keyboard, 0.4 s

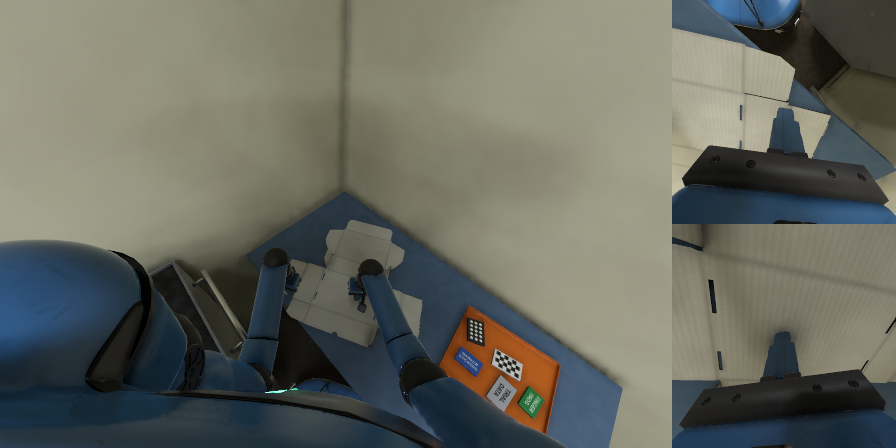R 82 878 370, -12 99 5, -99 -12 -2, 0. L -166 830 369, 6 100 0, -95 6 32, 0. Base. Camera 893, 0 77 64, 100 0 0

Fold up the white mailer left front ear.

L> a29 f28 s22
